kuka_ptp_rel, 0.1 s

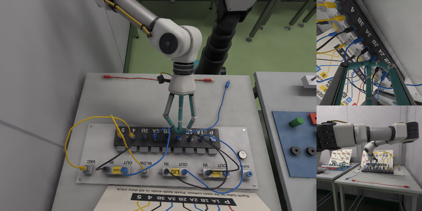R joints 105 74 -106 120 -125 60 126, 593 -312 88, 64 -4 -76, -26 93 -27, 0, tips 0 -5 200, -1 2 198, -6 2 200. Torso joints 305. Base. Camera 762 -381 654, -43 0 -90, 3 100 -1

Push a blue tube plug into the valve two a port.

PTP_REL {A1 0.12, A2 0.07, A3 0.12, A4 0.07, A5 0.18, A6 0.16, A7 -0.13}
GRIP(34.0)
